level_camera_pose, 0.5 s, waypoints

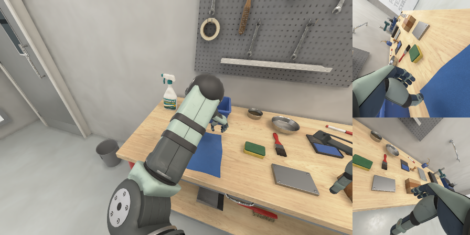R 404 317 168, 0 100 0, 90 0 43, 81, tips 13 -10 103, 18 89 104, 3 90 105, -11 90 102. L 219 485 532, 2 98 18, -100 0 10, 33, tips 13 -17 104, 18 -63 105, 3 -64 105, -10 -65 102. Camera 583, 0 60 80, 100 0 0
R601579292500600500590500543081t500500500i500500500m500500500r500500500 L555621383502598518400500510033t500500500i500500500m500500500r500500500

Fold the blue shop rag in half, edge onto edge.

L560631390505598518402501521036t500503500r500501500
